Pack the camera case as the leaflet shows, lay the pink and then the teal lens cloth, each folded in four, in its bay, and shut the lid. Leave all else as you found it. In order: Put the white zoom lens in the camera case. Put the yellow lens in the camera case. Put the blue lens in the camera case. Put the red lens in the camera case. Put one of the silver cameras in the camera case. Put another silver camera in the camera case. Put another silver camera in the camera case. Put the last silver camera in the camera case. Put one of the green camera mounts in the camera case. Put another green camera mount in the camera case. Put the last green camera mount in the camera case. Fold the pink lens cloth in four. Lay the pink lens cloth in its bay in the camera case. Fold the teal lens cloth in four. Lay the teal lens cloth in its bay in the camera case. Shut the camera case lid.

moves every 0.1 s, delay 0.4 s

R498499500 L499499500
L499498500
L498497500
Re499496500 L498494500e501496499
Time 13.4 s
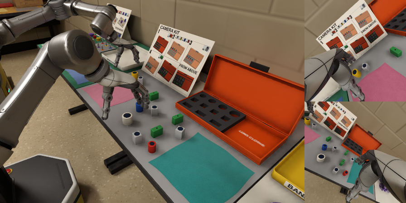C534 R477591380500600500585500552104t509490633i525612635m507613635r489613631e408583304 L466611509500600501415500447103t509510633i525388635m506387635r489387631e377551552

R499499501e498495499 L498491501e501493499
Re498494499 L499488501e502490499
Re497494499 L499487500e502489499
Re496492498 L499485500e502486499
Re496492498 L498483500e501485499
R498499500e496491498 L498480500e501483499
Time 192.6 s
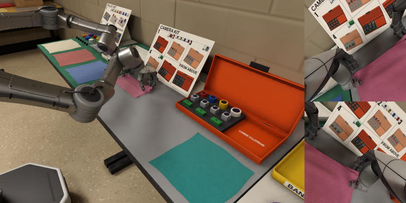C534 R492640497500600500579499561040t514522634i525577635m507579635r489543570e442599397 L462639536499600501421500438040t514478634i525421635m507421635r489457571e362562545

hold
R499496499 L499497499
R499493499 L499494499
R499489500 L499490499
R499486500 L499487499
R499483500500499501500 L499484500
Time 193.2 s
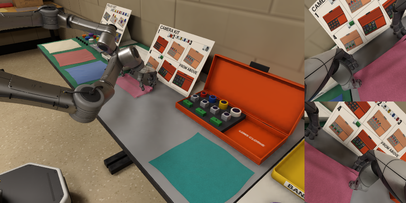C534 R492639497500600500579499561040t514523634i525579636m507579636r489543571e442599396 L462639536499600501421500438040t514478634i526421635m507421635r489457571e362562545

R500483499 L499483500499500499500
R500484499500500500500 L498484500
R499486499 L498487500
R499489499 L499490499
R499493499 L500493499
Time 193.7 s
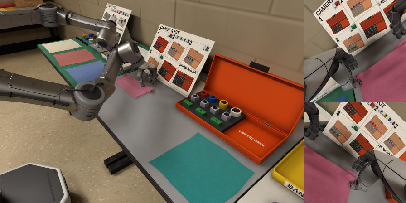C534 R492633497500600501579500561040t514523634i525578636m507579636r489543571e444596397 L462633535500600501421501438040t514478634i526421635m507422635r489457571e361559546

R499496499 L500496499
hold
hold
hold
R498499498500498500500t500501500i500499500m500499500 L497498499500501500500t501497500i500503500m500503500
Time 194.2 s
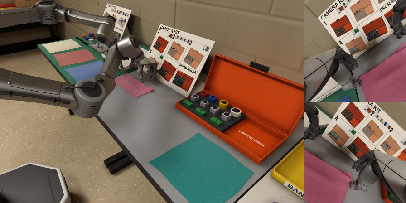C534 R492628497500600500579500561040t514523634i525578636m507579636r489543571e445594397 L462628536500600500421501438040t514478634i526421635m507422635r489457571e360556547

R497499496500496500500t501509498i500495499m500495498r500500499 L496497499t501491499i499505499m500504499r500500499
R495499494500493499500t500502500i500498500m500498500r500501500 L495497500500501500500t500499500i500501500m500501500r501500500
R493499491499490499500t500504499i500497499m500497499 L495497501500501500500t500497500i500502500m500502500r501500500
R491499488499486499500t501513497i500493498m500493498r500500498 L493496501500502500500t500502500i500500501m500500501r500500501
R490498487499483499500t500501500i500499500m500499500r500499500 L492495500500503500500t500501500
R490498486499482499500t499495501i500503501m500502501 L490494501500503500500m500499500
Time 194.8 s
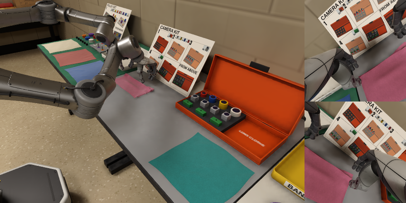C534 R491628496500600500577500564032t515527633i525575635m507576635r489543571e445594395 L461628535500600500421501439031t515472634i525425635m507425635r489457571e360555548

R489498485499482499500 L488494502500503500500
R488498484499482499500t499496501 L487494502500503500500
R488498484499482499500 L486493503500504500500
R489499484499481499500 L484491503500504501500
R489500485499481498500 L482490504500505501500
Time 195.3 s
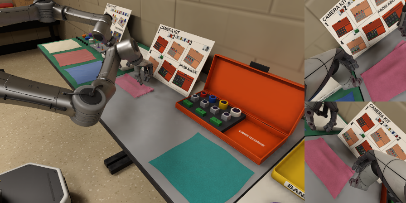C534 R486628489503600499553499585032t515527634i525575635m507575635r489543571e447593384 L457625536500600501418501443033t515474634i525425636m507424636r489457572e355553551

R489499485499481498500 L482490503500505500500
R489499485500482499500 L481491503500505500500
R490498485500482499500 L481490503499505500500
R490499484500482499500 L481489503499505501500
R489499484500481498500e503490487 L482490503500505501500
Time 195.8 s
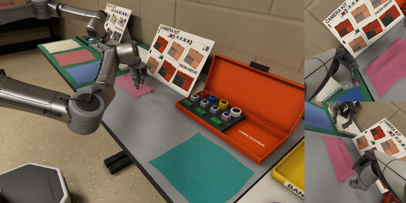C534 R481628481508600499525499597033t514526634i525575635m507575635r489543571e449592375 L450622538500600501414501449033t515474634i525425636m507424635r489457572e349551555

R489499485500481498500 L483491502500505500500
R490498485500481499500 L484492501500505500500
R490499484500482499500 L485493501500504501500
R490499484500482499500 L487494502500503501500
R490498484500482499500 L488494502499503500500
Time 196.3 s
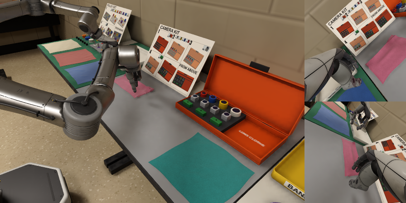C534 R476627473512599502492499600033t514526634i525575635m507575635r489543571e450588365 L441617540500600501410501457033t515474634i525425636m507424635r489457572e339548561

R489498485501482499500 L489494502500503500500
R490498486501483499500 L490495501500503500500
R492499488500485499500 L492496501
R493499490500488499500 L494497501500501500500
R495499492500491500500 L496498500500501500500
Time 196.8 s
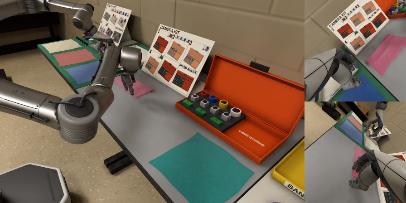C534 R471627465513599507459499591033t514526634i525575635m507575635r489543571e450585359 L434614541500600501407500463033t515474634i525425636m507424635r489457572e331545564

R497499494500495500500 L497498500
R498499497500498500500
hold
hold
hold
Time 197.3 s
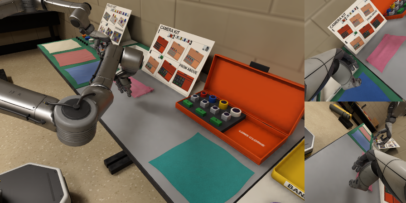C534 R468627460513598511440499580033t514526634i525575635m507575635r489543571e450584355 L431612541500600501406501466033t515474634i525425636m507424635r489457572e327544565

L499499499499500500500
L499500496498500500500
L499501491495499500500
L500502485491497500500
L501503479486496500500e505506499
L501503473482494500500e505507499
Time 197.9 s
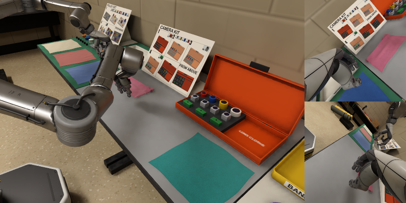C534 R467627460513598511439499579033t514526634i525575635m507575635r489543571e450584355 L431612541500600500406500466033t515474634i525425636m507424635r489457572e327545565

L502502469478492501500e505508499
L503500465474491501500e505511499
L505497462471489501500e505513499
L507494461468486502500e505515499
L510489462464483504500e506517499
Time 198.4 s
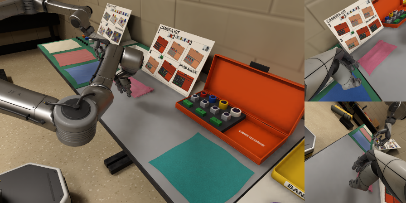C534 R467627460513598511439499579033t514526634i525575635m507575635r489543571e450583355 L431614530500597477409491460033t515474634i525425636m507424635r489457572e328547565

L513485464461481506500e508518498
Re500502504 L516481467458479507500e507519497
L518478472456476510500e507521497
L520475477454474513500e506520497
L521475483452474517500e508520496
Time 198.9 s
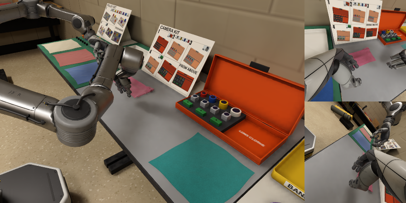C534 R467627460513598511439499579033t514526634i525575635m507575635r489543571e450584355 L436610509508570429421461452033t515474634i525425636m507424635r489457572e330552564

L521478487450474521500e506521496
L521480491449474525500e508520495
L520485495448474529500e508518495
L520489499447475532500e508515495
L521495505447476534500e507514495
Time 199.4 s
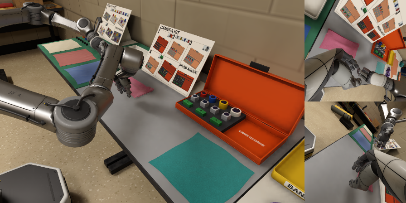C534 R467627460513598511439499579033t514526634i525575635m507575635r489543571e449584355 L448595496538505408456414477033t515474634i525425636m507424635r489457572e333560563

L523502510447475535500e509515494
L524508517449474536500e509513494
L523514524452473536500e507510495
L521519530456472535500e508507495
L517524534459470535500e506505496
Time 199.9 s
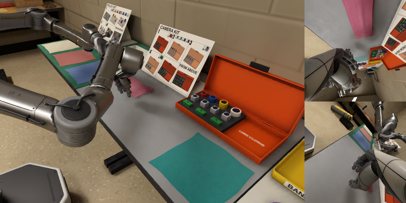C534 R467627460513598511439499579033t514526634i525575635m507575635r489543571e449584355 L461589498583471452502417555033t515474634i525425636m507424635r489457572e337567561

L512527537464469534500
L505530538469470534500e506500497
L498529539474471533500e504498498
L490527537478474533500e505496498
R499499500 L482523531481478532500e506496498
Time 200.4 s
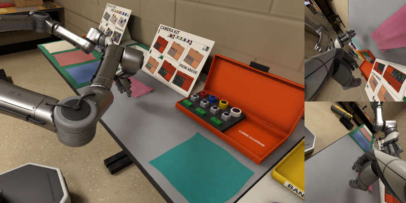C534 R467627460513598511439499579033t514526634i525575635m507575635r489543571e449584355 L473601514598518510493487599033t515474634i525425636m507424635r489457572e340570559

L476518524484482531500e504492499
L472513516486486529500e504493499
L471506509487491527500e506494498
L471501502488495524500e505493498
L472497497489498521500e505493498
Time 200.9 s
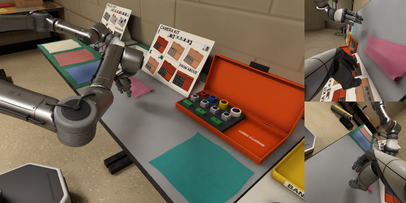C534 R467627460513598511439499579033t514526634i525575635m507575635r489543571e449584355 L468618533560575528449510585033t515474634i525425636m507424635r489457572e342569558

L474494495490500518500e504495498
L476492493491501516500e506498497
L480491493492502513500e506498497
L484492494493502510500
L487493495495502507500
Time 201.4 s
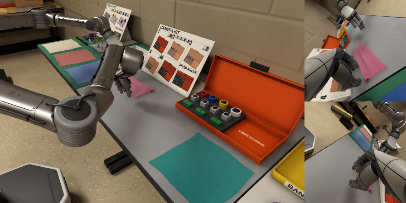C534 R467627460513598511439499579033t514526634i525575635m507575635r489543571e449584355 L452621535520597513436503577033t515474634i525425636m507424635r489457572e342566559

L492494497497501505500
L496496498
hold
hold
hold
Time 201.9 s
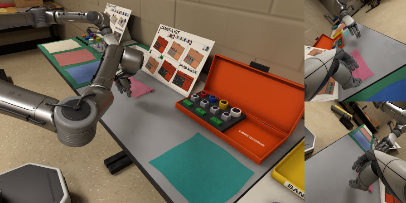C534 R467627460513599511439499579033t514526634i525575635m507575635r489543571e449584355 L443618532502600501439501579033t515474634i525425636m507424635r489457572e342564559

B504500500
B513500500
B525500500
B535500501
L501502502 B538500501
B535500500
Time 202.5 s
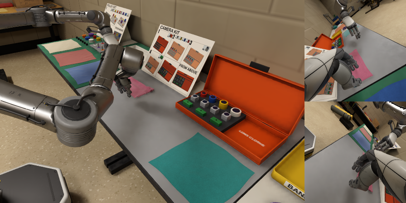C534 R468626460514598511439499579033t514526634i525575635m507575635r489543571e451584356 L443617532501600500439500579033t515474634i525425636m507424635r489457572e345564559

B526500500
B513500500
hold
hold
hold
